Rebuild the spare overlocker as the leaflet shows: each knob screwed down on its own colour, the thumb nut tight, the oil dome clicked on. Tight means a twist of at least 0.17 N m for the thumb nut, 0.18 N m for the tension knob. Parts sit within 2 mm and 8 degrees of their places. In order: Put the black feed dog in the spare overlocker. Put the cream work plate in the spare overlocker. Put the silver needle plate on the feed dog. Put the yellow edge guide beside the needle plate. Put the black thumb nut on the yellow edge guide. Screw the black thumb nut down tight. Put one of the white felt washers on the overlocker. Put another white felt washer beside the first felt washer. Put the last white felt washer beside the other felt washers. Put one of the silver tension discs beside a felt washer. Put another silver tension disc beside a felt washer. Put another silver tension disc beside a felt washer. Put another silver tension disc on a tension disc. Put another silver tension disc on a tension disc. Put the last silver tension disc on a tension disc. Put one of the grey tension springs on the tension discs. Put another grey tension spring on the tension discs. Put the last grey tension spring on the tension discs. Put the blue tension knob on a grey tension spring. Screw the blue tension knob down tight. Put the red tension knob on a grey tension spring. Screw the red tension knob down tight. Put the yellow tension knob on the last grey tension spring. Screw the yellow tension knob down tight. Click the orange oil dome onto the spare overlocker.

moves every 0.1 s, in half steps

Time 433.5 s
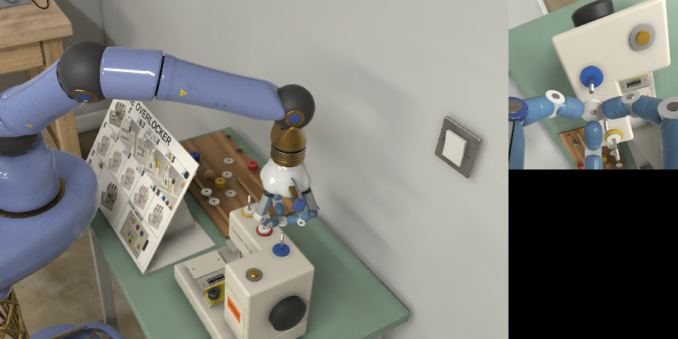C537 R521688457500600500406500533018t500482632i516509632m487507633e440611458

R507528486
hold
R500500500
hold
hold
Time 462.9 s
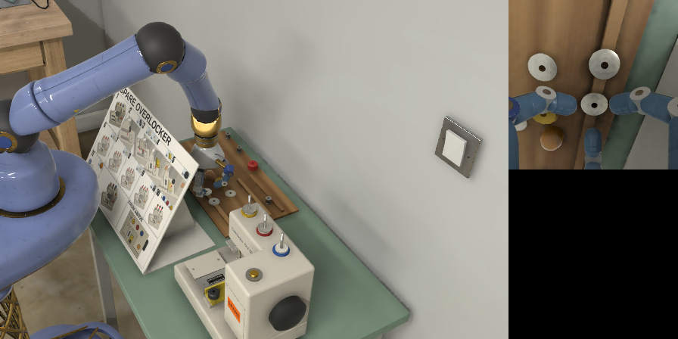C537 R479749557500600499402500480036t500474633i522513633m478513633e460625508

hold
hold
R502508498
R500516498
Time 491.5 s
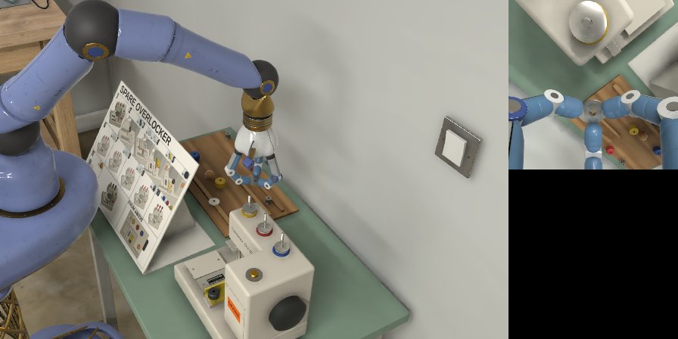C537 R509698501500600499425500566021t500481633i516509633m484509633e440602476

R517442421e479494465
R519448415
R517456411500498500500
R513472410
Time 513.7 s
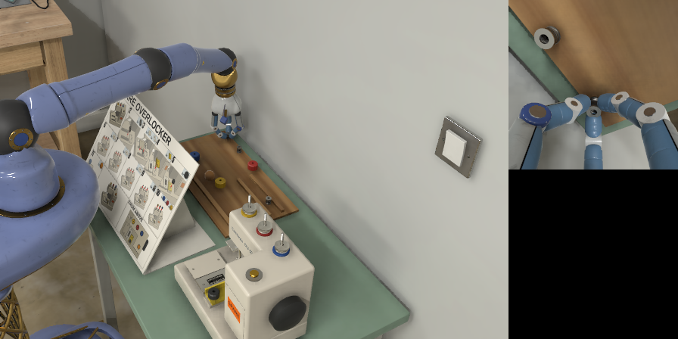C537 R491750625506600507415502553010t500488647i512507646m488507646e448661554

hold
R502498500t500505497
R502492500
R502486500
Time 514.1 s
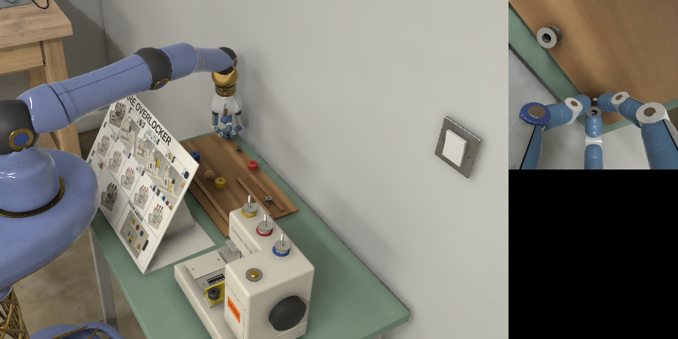C537 R491749625506600507415502553010t500488646i512507646m488507646e448661554

R502480498
R502476498
R500476498
R498478498
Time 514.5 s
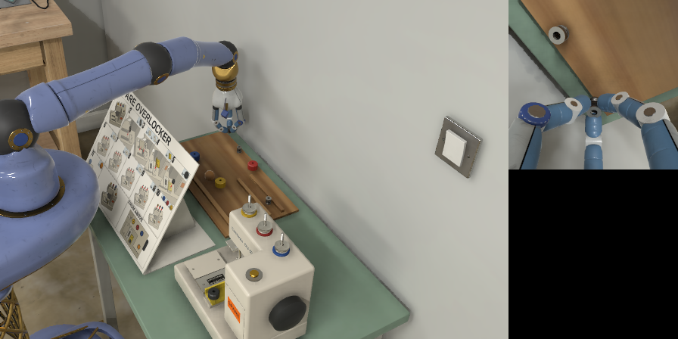C537 R491744624506600507415502553010t500488646i512507646m488507646e448657554

R498488498
hold
hold
R505480470e521462465
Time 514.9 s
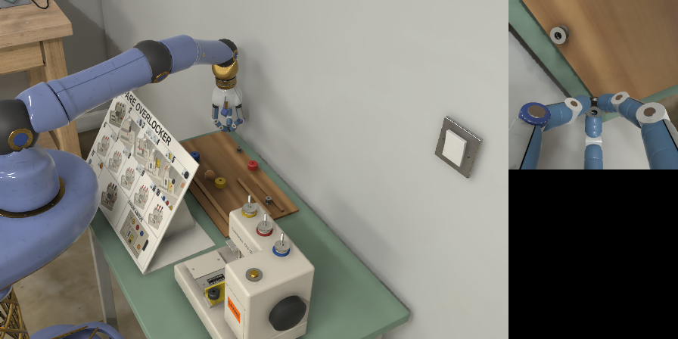C537 R491743624506600507415502553010t500488646i512507646m488507646e448656553

R510462436
R513452416500498502500
R513452408
R512450404
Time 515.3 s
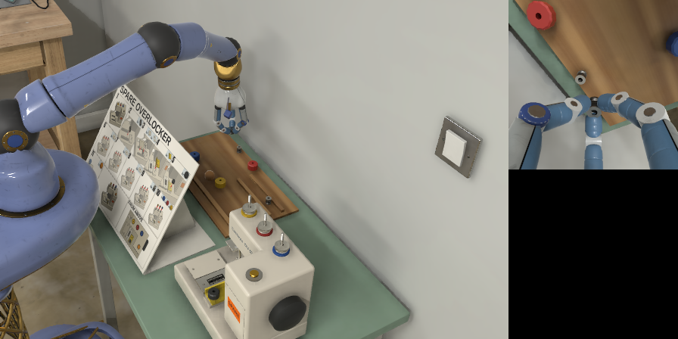C537 R494733605506600507415502553010t500488646i512507646m488507646e455638538

R510450402
R508450402
R508452402
R512452400496498504500
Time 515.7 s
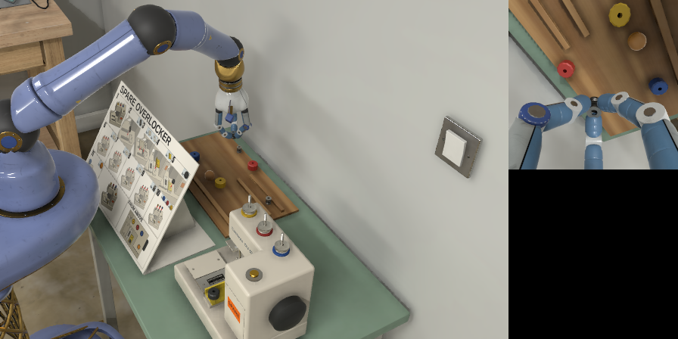C537 R496722584506600507415502553010t500488646i512507646m488507646e455622521

R514452400
R514454398
R514452394t500504498m506495496
R514450394
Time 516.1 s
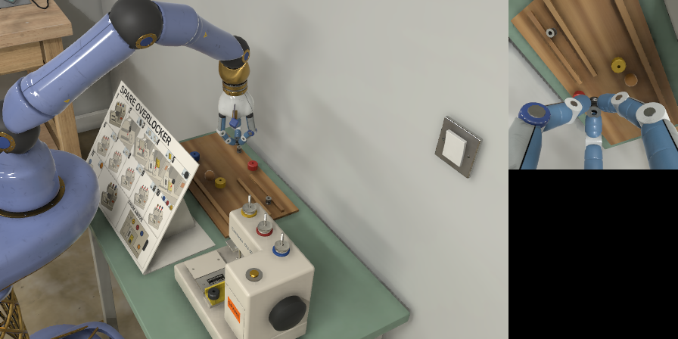C537 R498712561505600506415502552010t500488646i512507646m488507646e451611505

R512452396
R510454398498498504500
R508454398
R510454400e468476439
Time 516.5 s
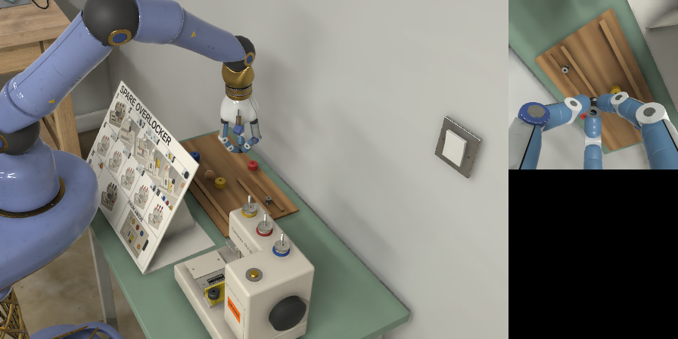C537 R500702539504600506414501551010t500488646i511507646m488506646e444603490

R514452400498500502500
R516452401
R516456399
R514458396498498502500
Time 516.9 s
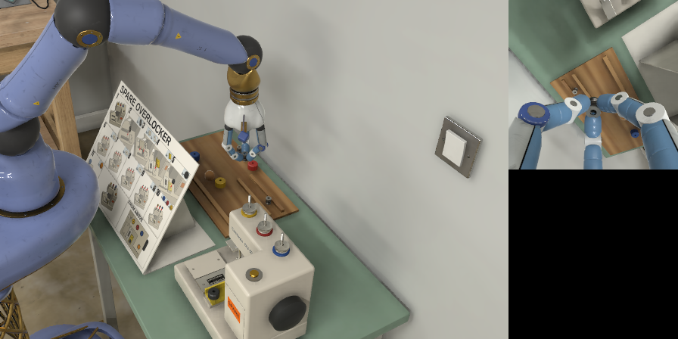C537 R503692517504600505414501551010t500488646i511507646m488506646e436598479

R514460396
R514462400
R514462400498500502500
R510472402
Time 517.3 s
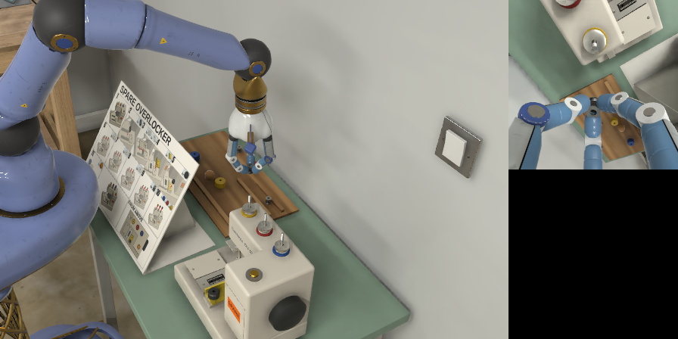C537 R506683494503600504414500551010t500488646i511507646m488506646e430596471

R507488410498500502500
R504512436
R503530468
R500524488t500505498
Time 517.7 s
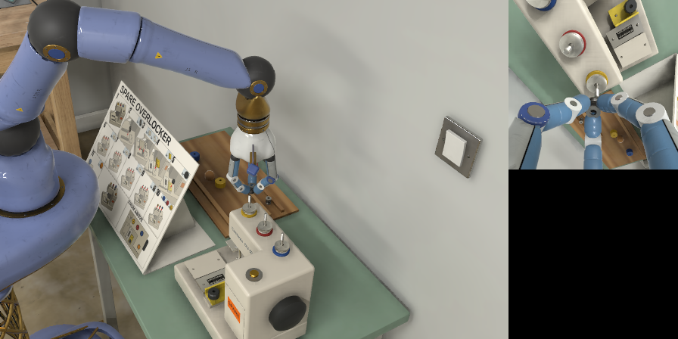C537 R506686482502600504414500551010t500488646i511507646m488506646e429598466

R498508498498500500500
hold
R500500502m505497498
hold
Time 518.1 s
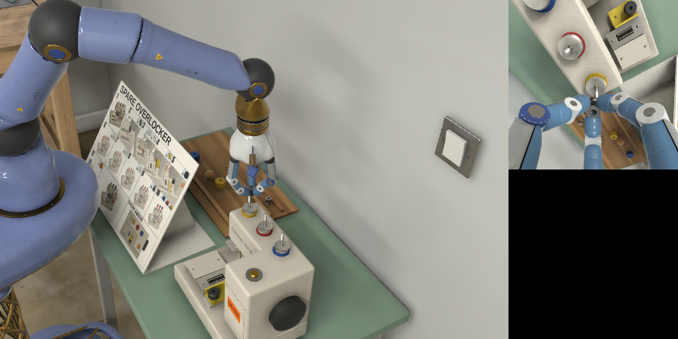C537 R506687482502600503414500550010t500488647i511507646m488507646e430598466

hold
R498504502500500498500
R496506502m506496497
R496504502500500498500
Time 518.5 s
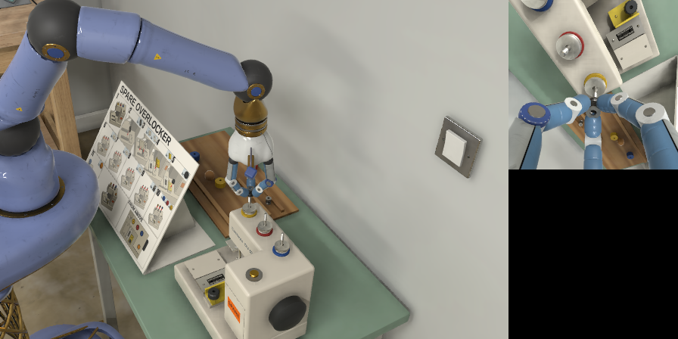C537 R506688483503600503414501551010t500488646i511507646m488507646e429598466

hold
hold
R498500500498500500500
R498500502496500502500
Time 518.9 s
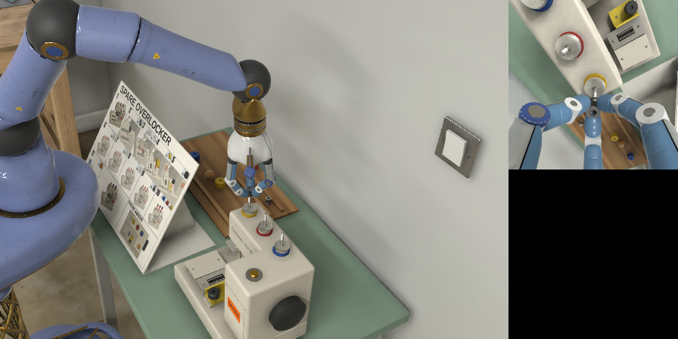C537 R505688483503600502414502551010t500488646i511507646m488507646e429597466

R500506502
R502512500
R500518500
R500522500e506508490
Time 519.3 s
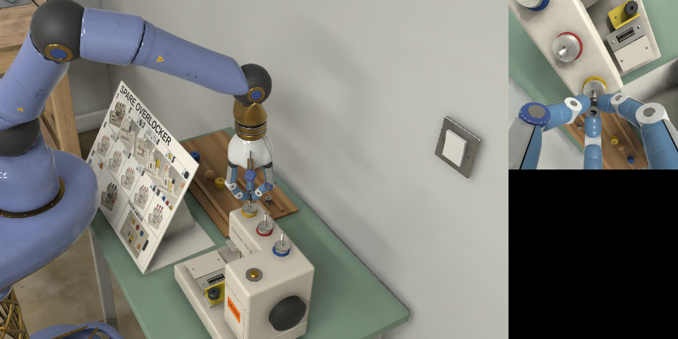C537 R506691483503600501414502550010t500488646i511507646m488507646e430598466

R500524502e506510490
R498522502
R498516502
R498508500t500504498i496497497m505497497
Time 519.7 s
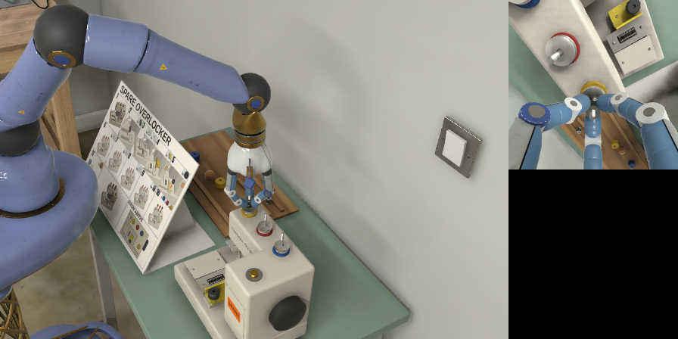C537 R505695483503600501414502551010t500488647i511506646m488506646e431600465

R500504500t500501499i499499499m501499499
Rt500499500i500501500m499500500
Rt500499500i501501500m499501500
Rt500498500i502501500m498501500
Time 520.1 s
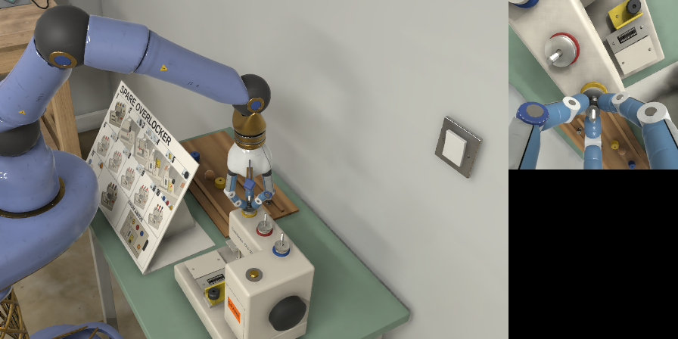C537 R505696483503600501414502551013t500486647i513507646m487507646e432600465

Rt500498500i502501500m498501500
Rt500495500i504502500m496502500
Rm497502500
hold
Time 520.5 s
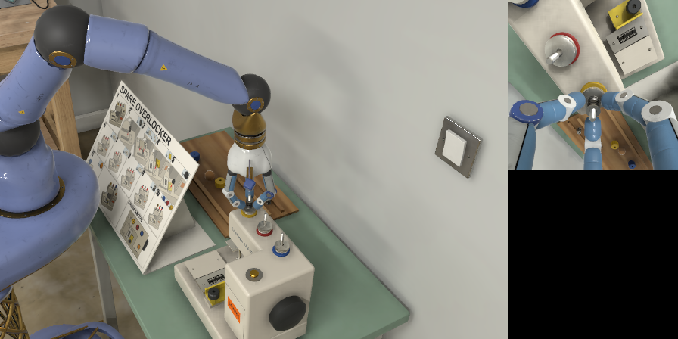C537 R505696483503600501414502551022t500481647i516509646m483509646e432600465

hold
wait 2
R498468500
R498442506
R497448526
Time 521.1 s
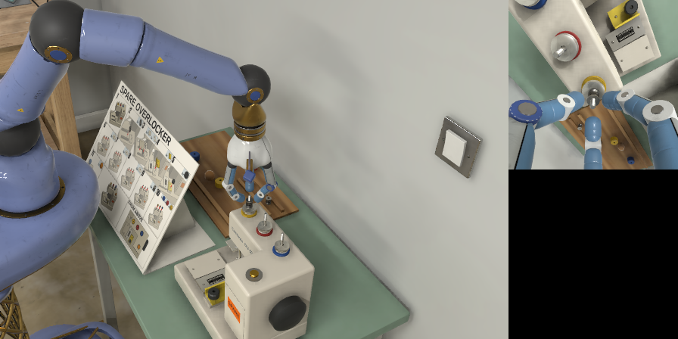C537 R505689484503600501414502551022t500481647i517509646m483510646e429598466

R500470548t500498500i502501500m499501500
R499496572500498502500
R499516590t500498500m499501500
R498528600
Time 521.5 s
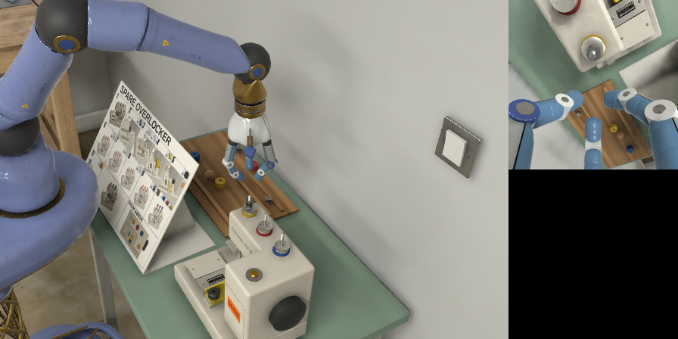C537 R505687496502600501413502550025t500479647i518510646m482510646e432597472

R496532600
R492534600500498500500
R492536598
R494540596500500500500
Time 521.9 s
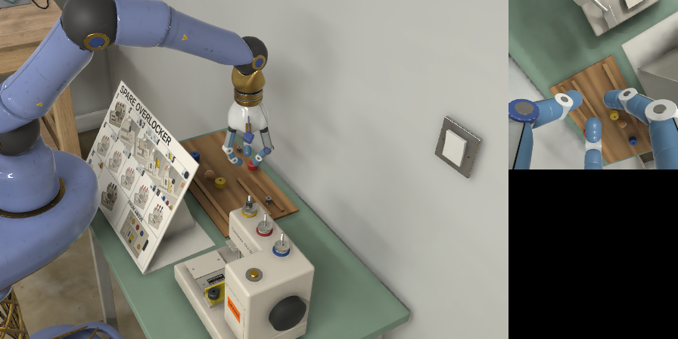C537 R504695520502600501413501549026t500479647i518510646m482511646e439600481

R494542596
R492542596500500500500
R492542594
R494540596500498500500
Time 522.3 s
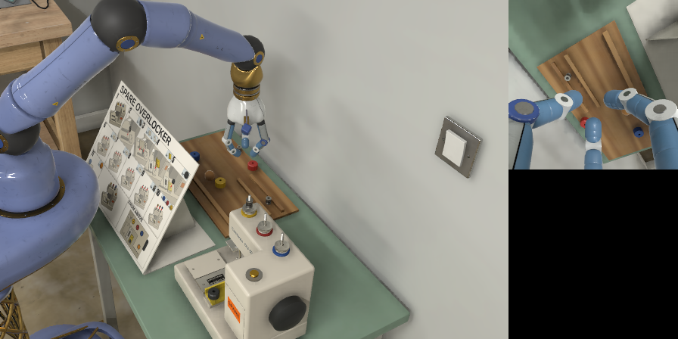C537 R503704542501600500413501549026t500479647i519510646m482511646e448607493

R494540598e536540555
R494542600
R494544598
R492544598
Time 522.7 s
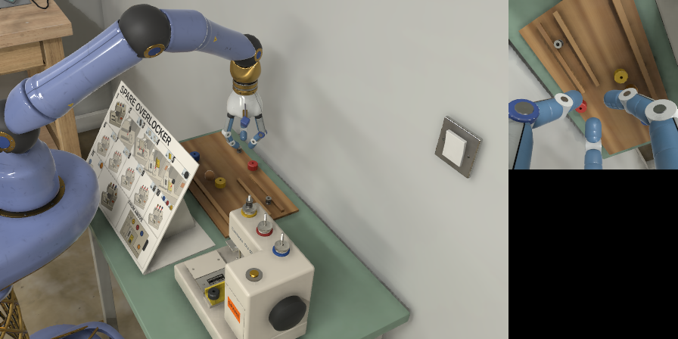C537 R502714563500600499413501548026t500479647i519510646m482511646e455616507

R492542596
R494542594
R498544594500498500500
R499548590
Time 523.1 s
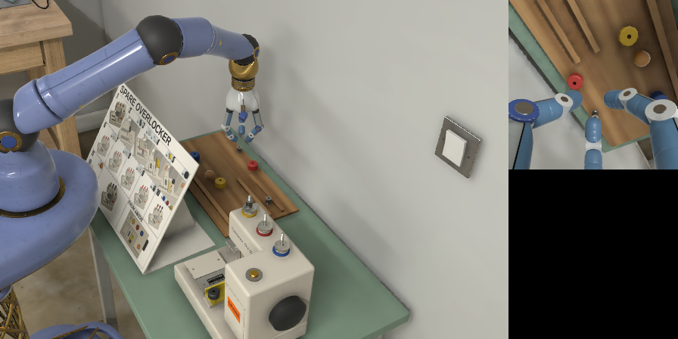C537 R501724585500600499412500548026t500479647i519510646m482511646e458629524

R497552586
R495554584
R493558580
R496562560
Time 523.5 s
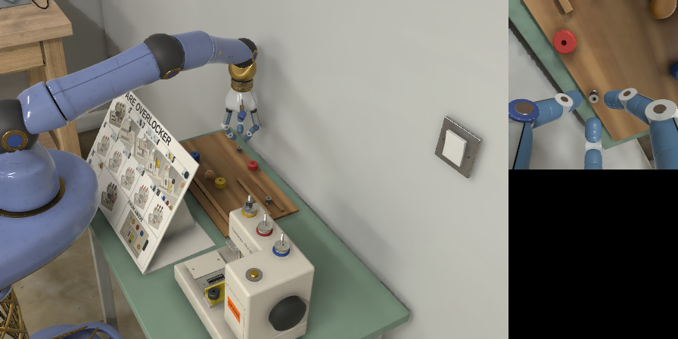C537 R500736603500600499412500548026t500479647i519510646m482511646e456647540

R499562538502498500500
R499538516
R502512504
hold
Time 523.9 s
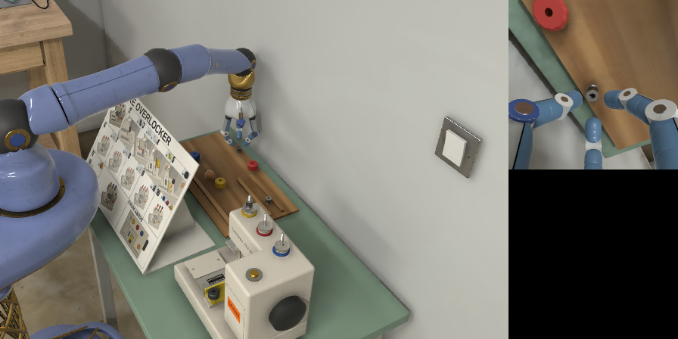C537 R499744608499600499412500547026t500479647i519510646m482511646e454657546

R500500500500500498500
hold
hold
R502508496
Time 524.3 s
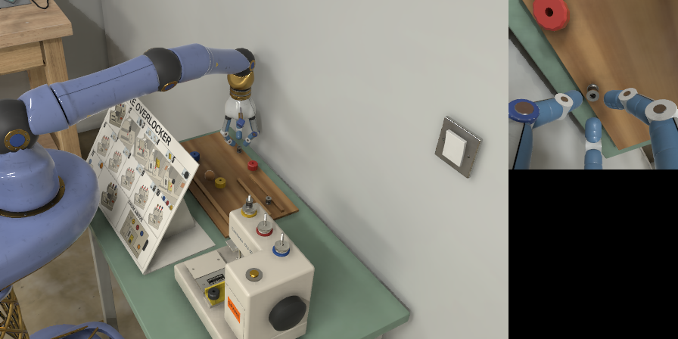C537 R499745608500600499412501547026t500479647i519510646m482511646e454656546

R504520492
R504522494
R502518496
R500512498
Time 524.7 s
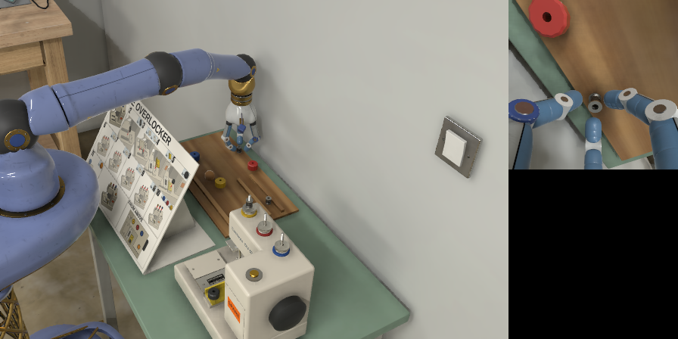C537 R500749607500600499412500547026t500479647i519510646m482511646e455659546

R500508498
hold
R500502500
Rt500503500i498499500m502499500
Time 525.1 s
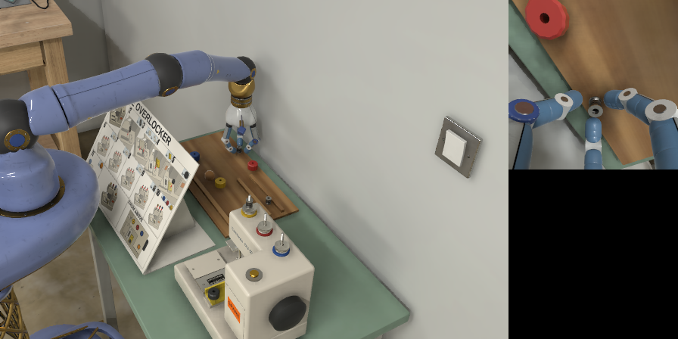C537 R500750607500600499412501547026t500479647i519510646m482511646e455660546

Rt500505500i496498500m504498500
Rt500505500
Rt500505500i496498500m504498500
Rt500505500i496498500m504498500
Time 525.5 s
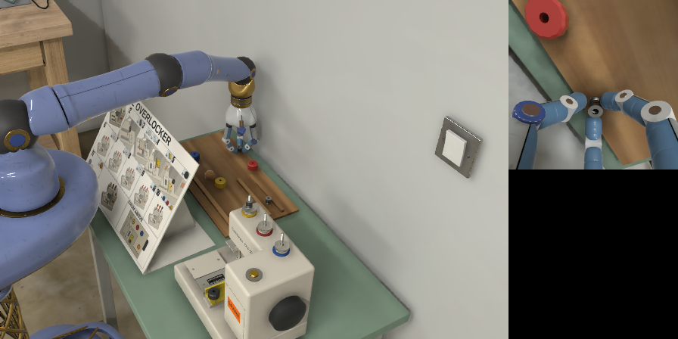C537 R500750607500600499412501547017t500484647i515508646m485509646e455660546

Rt500505500i496498500m504498500
Rt500504500i496498500m504497500
Rt500501500i499500500m501499500
Rt500504497i495497497m505497497
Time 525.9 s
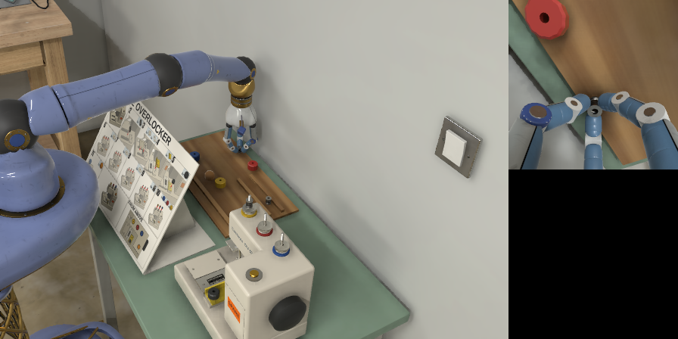C537 R500750607500600499412501547011t500488647i513507647m488507647e455660546

Rt500506497i493496496m507496496
Rm507496496
hold
R500498500
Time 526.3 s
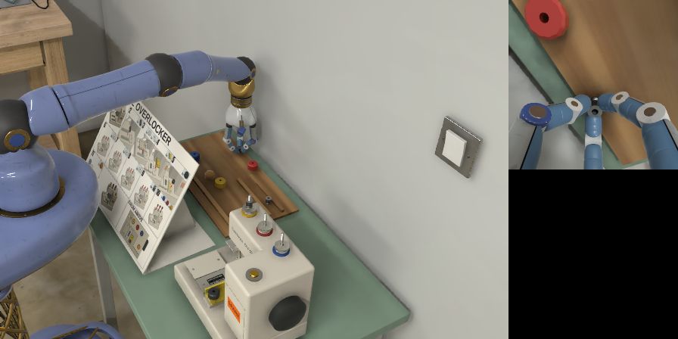C537 R500750607500600499412501547010t500489647i512507646m489507646e455660546

R500492498
R500486498
R500480500
R500476500
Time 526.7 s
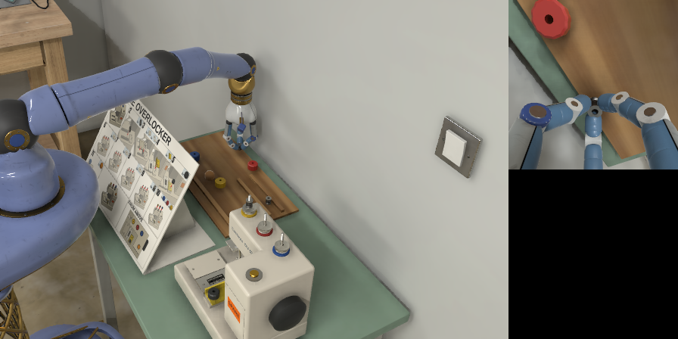C537 R500747607500600499412501547010t500489647i512507646m489507646e455658545

R500474500
R502478500
R502486500
hold
